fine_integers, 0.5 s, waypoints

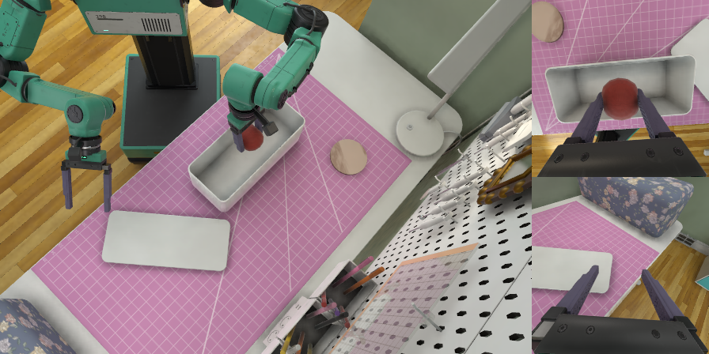R 575 -110 108, 81 -8 -59, -10 -99 0, 80. L 426 284 165, 11 11 -99, 71 -71 0, 56. Camera 819 231 1125, -29 9 -95, 4 100 8
57507,-10979,10788,27561,-1450,14077,8000,42571,28443,16533,-28409,-11808,-2159,5567

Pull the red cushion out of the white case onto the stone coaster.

57496,-10979,10782,27548,-1465,14068,8000,42341,36568,16495,-28524,-10708,-3618,5400
